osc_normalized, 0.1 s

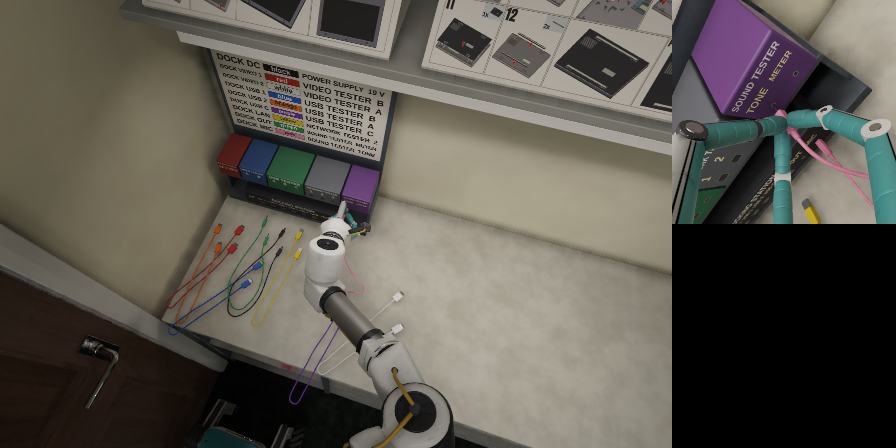R 806 -166 160, 76 9 -65, -64 -9 -76, 1, tips 0 -3 198, 9 4 199, -8 3 200. Base. Camera 300 -313 1097, 44 15 -88, 34 -94 1

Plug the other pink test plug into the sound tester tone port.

[0.014, 0.003, 0.002, 0.000, 0.000, 0.000, 0.99, 0.000, 0.000, 0.000, 0.000, 0.000, 0.000, 0.000, 0.000, 0.000, 0.000, 0.000, 0.000]
